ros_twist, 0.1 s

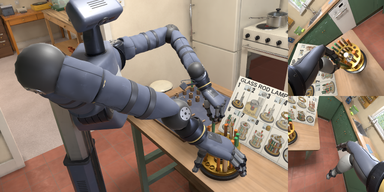R 413 -372 340, 0 0 -100, 100 0 0, 96, tips 15 -12 123, 21 106 124, 4 106 125, -13 107 122, -28 104 102. L 486 41 208, 1 -1 -100, -66 75 -1, 5, tips 15 -36 124, 24 -56 125, 6 -56 125, -10 -43 56, -22 -41 51. Base. Camera 287 -917 892, -8 87 -49, 99 3 -11

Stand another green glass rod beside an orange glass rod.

right_twist: {linear: {x: 0.000, y: 0.000, z: 0.000}, angular: {x: 0.00, y: 0.00, z: 0.00}}
right_gripper: {position: 0.096}
right_thumb: {thumb_x: 0.000, thumb_y: 0.000, thumb_z: 0.000}
right_index: {index_x: 0.000, index_y: 0.000, index_z: 0.000}
right_middle: {middle_x: 0.000, middle_y: 0.000, middle_z: 0.000}
right_ring: {ring_x: 0.000, ring_y: 0.000, ring_z: 0.000}
right_little: {little_x: 0.000, little_y: 0.000, little_z: 0.000}
left_twist: {linear: {x: 0.011, y: -0.007, z: -0.066}, angular: {x: 0.00, y: 0.00, z: 0.00}}
left_gripper: {position: 0.000}
left_thumb: {thumb_x: 0.000, thumb_y: 0.000, thumb_z: 0.000}
left_index: {index_x: 0.000, index_y: 0.000, index_z: 0.000}
left_middle: {middle_x: 0.000, middle_y: 0.000, middle_z: 0.000}
left_ring: {ring_x: 0.000, ring_y: 0.000, ring_z: 0.000}
left_little: {little_x: 0.000, little_y: 0.000, little_z: 0.000}
cmd_vel: {linear: {x: 0.000, y: 0.000}, angular: {z: 0.00}}
